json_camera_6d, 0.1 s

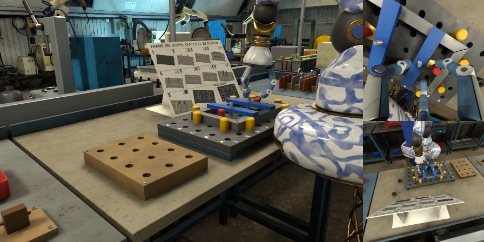R 236 -93 944, -8 95 29, 73 -15 67, 55, tips 0 -37 146, 31 18 146, -30 17 146. Base. Camera 298, -2 -96 -29
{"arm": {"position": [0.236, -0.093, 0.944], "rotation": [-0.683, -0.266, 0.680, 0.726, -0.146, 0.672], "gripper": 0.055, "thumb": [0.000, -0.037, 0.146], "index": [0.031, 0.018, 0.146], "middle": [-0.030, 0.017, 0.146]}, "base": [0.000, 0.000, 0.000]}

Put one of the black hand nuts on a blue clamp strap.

{"arm": {"position": [0.241, -0.113, 0.946], "rotation": [-0.739, -0.248, 0.627, 0.670, -0.169, 0.723], "gripper": 0.062, "thumb": [0.000, -0.039, 0.147], "index": [0.034, 0.020, 0.146], "middle": [-0.034, 0.020, 0.147]}, "base": [0.000, 0.000, 0.000]}
